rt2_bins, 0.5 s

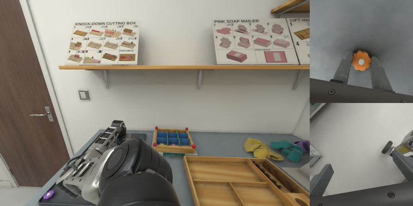R 272 -289 341, -32 -34 -88, -73 68 0, 110. L -45 706 27, 8 26 -96, 95 -31 0, 32. Base. Head 80 18. Camera 56 92 538, 17 94 -31, 98 -17 0

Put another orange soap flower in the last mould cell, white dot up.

0 128 128 128 128 128 128 0 165 90 158 128 128 131 189 128 128 128 128 128
